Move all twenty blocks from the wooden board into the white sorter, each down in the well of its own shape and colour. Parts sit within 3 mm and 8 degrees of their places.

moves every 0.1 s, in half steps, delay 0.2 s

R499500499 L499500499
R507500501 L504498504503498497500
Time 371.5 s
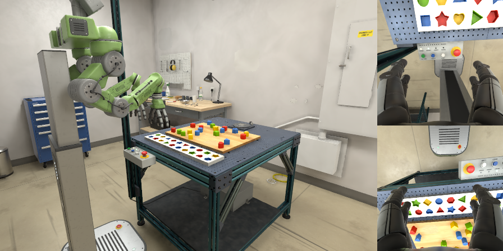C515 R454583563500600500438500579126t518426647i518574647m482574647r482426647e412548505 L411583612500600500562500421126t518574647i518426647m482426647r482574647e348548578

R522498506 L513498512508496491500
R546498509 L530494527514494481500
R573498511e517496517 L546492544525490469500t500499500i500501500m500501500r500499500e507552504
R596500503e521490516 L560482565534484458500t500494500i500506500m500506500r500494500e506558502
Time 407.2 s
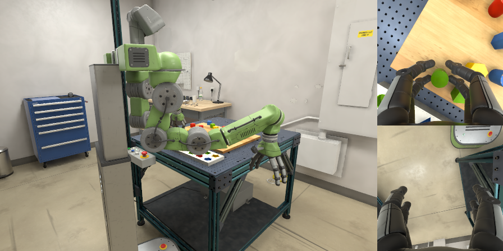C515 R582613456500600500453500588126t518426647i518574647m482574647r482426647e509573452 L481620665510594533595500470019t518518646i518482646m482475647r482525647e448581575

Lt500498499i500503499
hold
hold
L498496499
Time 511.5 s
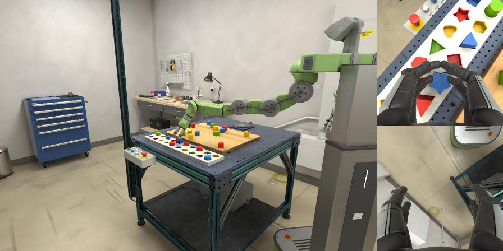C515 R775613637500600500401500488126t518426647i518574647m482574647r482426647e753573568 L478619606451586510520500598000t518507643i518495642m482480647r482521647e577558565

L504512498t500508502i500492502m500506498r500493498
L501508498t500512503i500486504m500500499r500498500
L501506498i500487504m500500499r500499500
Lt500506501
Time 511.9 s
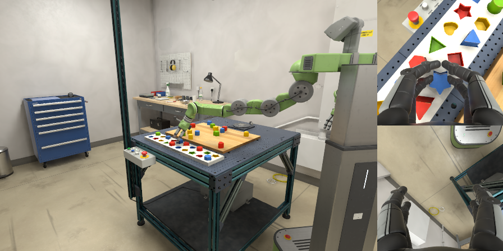C515 R775613637500600500401500488126t518426647i518574647m482574647r482426647e753573568 L478622606451586510520500598005t518512645i518491644m482480647r482521647e577559565

L504498498m500502500r500498500
Lr500497499
Li500499500m500503500
Lt500503500i500496500m500500499r500499499
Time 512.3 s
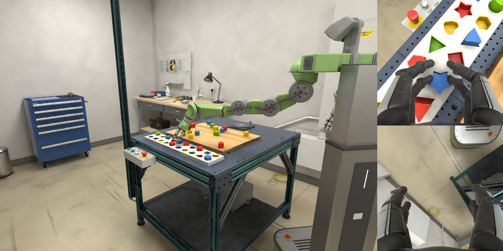C515 R775613637500600500401500488126t518426647i518574647m482574647r482426647e753573568 L478622606451586510520500598023t518520646i518481647m482478647r482522647e577559565

Lt500509500i500491500m500493500r500506499
Lt500510500i500490500m500490500r500509499
Lm500491500r500509499
Lm500496500r500505500
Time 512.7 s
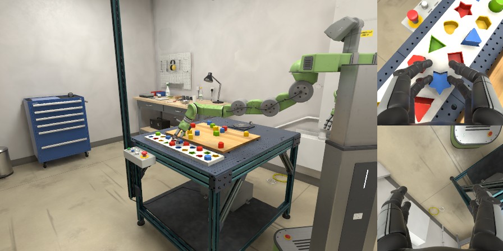C515 R775613637500600500401500488126t518426647i518574647m482574647r482426647e753573568 L478622607451586510520500598038t518528646i518473647m482473647r482526646e577559565

Lr500501501
L502494497
L502486497
L504476498
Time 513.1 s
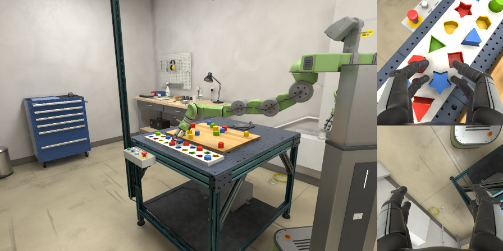C515 R775613637500600500401500488126t518426647i518574647m482574647r482426647e753573568 L478622606451586510520500598045t518531646i518470647m482469647r482531647e577559565

L506462499500498500500
L509450505
L521450519500496500500
L538462535500492500500
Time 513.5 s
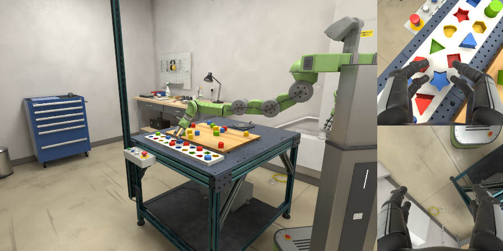C515 R775613637500600500401500488126t518426647i518574647m482574647r482426647e753573568 L478615607450586510519500598045t518531646i518470647m482469647r482531647e578557565

L556478555498486499500
L571490569498482499500
L572498570500482500500
L563502560500484500500
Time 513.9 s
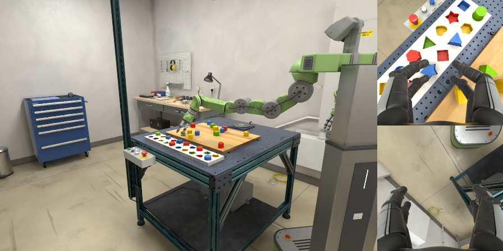C515 R775613637500600500401500488126t518426647i518574647m482574647r482426647e753573568 L489610618450587505510500600045t518531646i518470647m482469647r482530647e584557571

L545502543500490500500
L529504525500494500500
L514504508
L504500501
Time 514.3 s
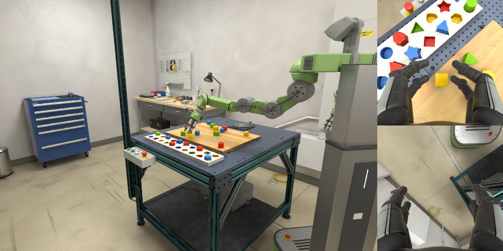C515 R775613638500600500401500488126t518426647i518574647m482574647r482426647e753573567 L498611627450586501502500600045t518531646i518470647m482469647r482531647e589557577

hold
hold
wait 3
L504508498
L504520498
